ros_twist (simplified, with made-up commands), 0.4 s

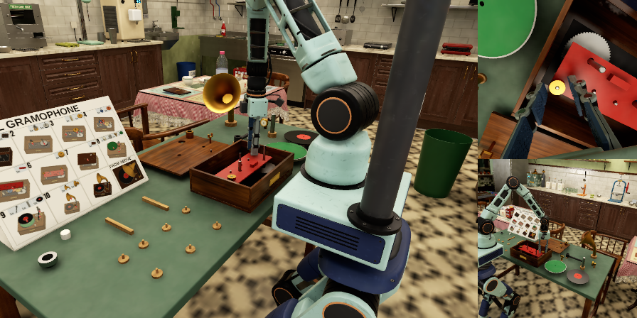R 382 -266 90, 1 1 -100, -69 73 0, 39. Base. Camera -115 661 530, 46 -78 -42, -85 -52 3

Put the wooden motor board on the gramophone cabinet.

twist: {linear: {x: 0.001, y: 0.002, z: 0.084}, angular: {x: 0.00, y: 0.00, z: 0.00}}
gripper: {position: 0.049}
cmd_vel: {linear: {x: 0.000, y: 0.000}, angular: {z: 0.000}}
